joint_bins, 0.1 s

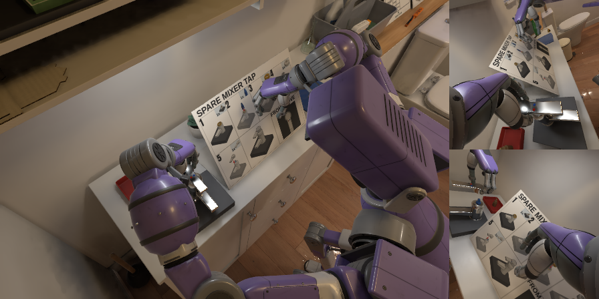R joints 146 58 -71 129 88 -95 63, 447 -157 215, 0 0 -100, 99 14 0, 38, tips 15 20 125, 24 73 125, 6 73 126, -10 41 66. L joints 136 38 -75 75 117 -85 -42, 577 113 187, 0 1 -100, -10 99 1, 31, tips 15 -24 124, 24 -69 125, 6 -70 125, -10 -43 55. Torso joints 257. Camera 308 401 825, 27 -51 -82, -89 -45 -2

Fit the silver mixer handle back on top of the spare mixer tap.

128 128 128 128 128 128 128 101 128 128 128 128 128 128 128 128 128 128 128 128 126 128 128 131 127 131 129 42 128 128 128 128 128 128 128 128 128 128 128 128 128
